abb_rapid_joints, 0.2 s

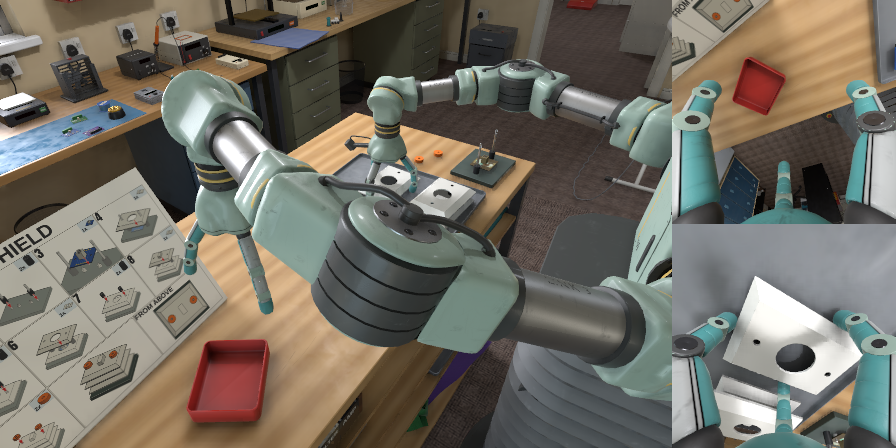R joints 92 26 -98 61 -117 102 -80, 634 -216 19, 0 0 -100, -13 -99 0, 118, tips 0 -65 147, 60 34 147, -58 33 147. L joints 121 37 -115 65 -105 118 -106, 579 329 220, 0 0 -100, 0 -100 0, 142, tips 0 82 147, 71 -41 147, -71 -41 147. Torso joints 306. Base. Camera 207 631 655, 45 -64 -62, -84 -54 -5
T_ROB_R: MoveAbsJ [92.3,25.8,-97.8,60.5,-116.8,102.3,-80.0], vmax, fine, tool0;
T_ROB_R: g_MoveTo 117.8;
T_ROB_R: Set_thumb [0.0,-65.1,147.0];
T_ROB_R: Set_index [59.6,33.7,147.0];
T_ROB_R: Set_middle [-58.4,33.3,147.1];
T_ROB_L: MoveAbsJ [121.3,37.0,-115.1,65.2,-105.5,117.8,-105.8], vmax, fine, tool0;
T_ROB_L: g_MoveTo 142.1;
T_ROB_L: Set_thumb [0.0,82.0,146.6];
T_ROB_L: Set_index [71.1,-41.0,146.5];
T_ROB_L: Set_middle [-71.1,-41.0,146.5];
Set_torso [305.8];
Set_base [0.0,0.0,0.0];

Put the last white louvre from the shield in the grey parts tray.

T_ROB_R: MoveAbsJ [92.5,25.8,-97.8,60.5,-116.8,102.4,-80.1], vmax, fine, tool0;
T_ROB_R: g_MoveTo 122.5;
T_ROB_R: Set_thumb [0.0,-69.2,147.0];
T_ROB_R: Set_index [62.0,35.1,147.0];
T_ROB_R: Set_middle [-60.8,34.7,147.0];
Set_base [0.2,-0.2,0.0];
